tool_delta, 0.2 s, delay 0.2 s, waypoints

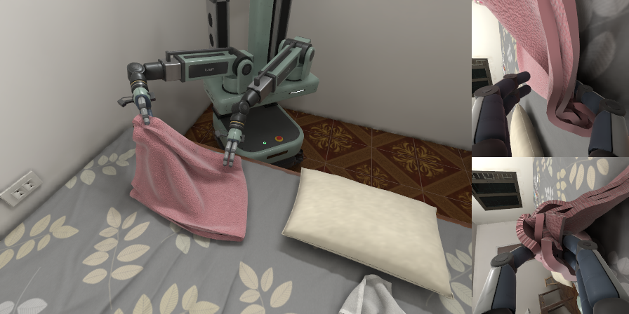R -297 514 638, 34 31 -89, -11 95 29, 10, tips 0 -20 147, 12 6 148, -12 7 148. L -20 719 639, -19 54 -82, 4 84 54, 61, tips 0 40 146, 12 -38 147, -12 -39 147. Camera 775, 1 73 69, 100 -1 0

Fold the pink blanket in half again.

R520500493500505502490t500515495i500490496m500489495 L503481481523505509493t500494499i500505499m500505499
